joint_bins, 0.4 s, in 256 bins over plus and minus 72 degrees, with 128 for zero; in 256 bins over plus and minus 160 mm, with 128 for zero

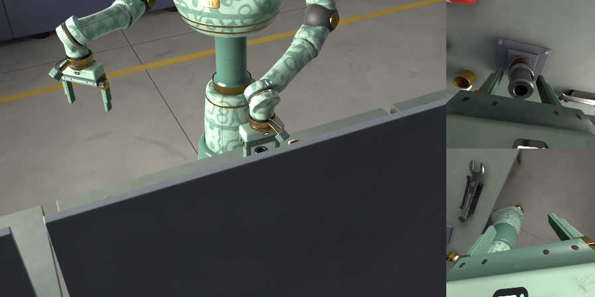R joints 8 1 5 91 42 -122 37, 379 -276 1091, 0 0 -100, 0 -100 0, 110. L joints 2 10 -20 76 36 -88 87, 314 211 966, 0 0 -100, 69 -72 0, 69. Torso joints 708. Base. Camera 1418 590 1927, -72 -32 -62, -38 92 -4

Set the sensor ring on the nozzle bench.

128 128 128 128 128 128 128 255 128 128 128 128 128 128 128 87 128 128 128 128
